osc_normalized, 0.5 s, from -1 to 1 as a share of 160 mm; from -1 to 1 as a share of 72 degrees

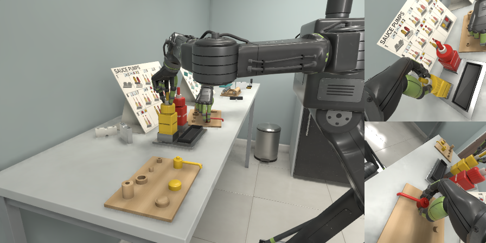R 440 -204 30, 0 0 -100, -3 100 0, 20, tips 15 28 124, 24 63 126, 6 62 125, -10 42 56, -22 41 51. L 542 47 165, 0 0 -100, -76 65 0, 16, tips 16 -31 124, 24 -62 126, 6 -62 125, -10 -43 56, -22 -41 51. Base. Camera 232 896 372, 27 -91 -31, -96 -29 0

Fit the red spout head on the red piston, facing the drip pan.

[0.000, 0.000, 0.000, 0.000, 0.000, 0.000, 0.90, 0.000, 0.000, 0.000, 0.000, 0.000, 0.000, 0.000, 0.000, 0.000, 0.000, 0.000, 0.000, 0.000, 0.000, 0.000, 0.000, 0.000, 0.000, 0.000, 0.000, 0.000, 0.04, -0.005, 0.143, 0.014, 0.009, -0.133, 0.010, 0.001, -0.118, 0.011, 0.001, 0.011, 0.026, -0.004, -0.002, 0.016, 0.000, 0.000, 0.000]
